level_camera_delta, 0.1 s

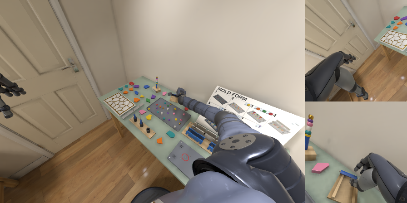R 223 607 739, -9 83 56, 34 -50 79, 13, tips 15 28 124, 15 67 126, 6 43 74, -10 40 66, -21 39 59. L -441 224 235, 0 100 0, 51 0 -86, 96, tips 15 12 123, 21 -106 124, 4 -106 125, -13 -107 122, -28 -104 102. Base. Head -31 44. Camera 663, 0 69 72, 100 0 0

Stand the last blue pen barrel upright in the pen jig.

R500501502500500500499t500500500i500500500m500500500r500500500l500500500 L500500499 B500500500 E501500
